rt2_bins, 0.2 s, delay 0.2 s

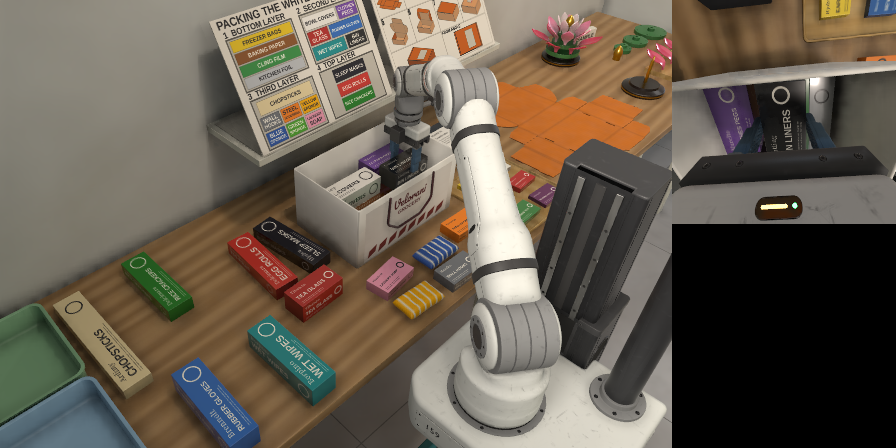R -339 -551 121, 0 1 -100, 3 100 1, 59. Base. Camera 657 221 986, -53 -54 -65, -72 70 0

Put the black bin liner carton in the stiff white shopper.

0 129 136 118 132 128 128 138 128 128 128
